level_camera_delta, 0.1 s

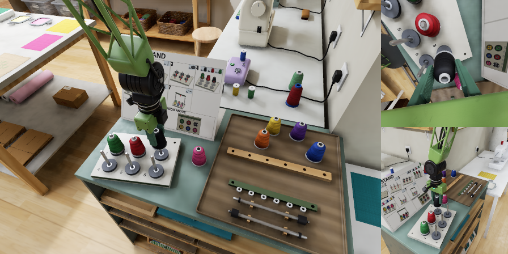R -142 566 485, 0 100 0, 35 0 94, 45. Camera 683, -4 73 68, 100 6 0

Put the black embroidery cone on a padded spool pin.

R500506500500500500491
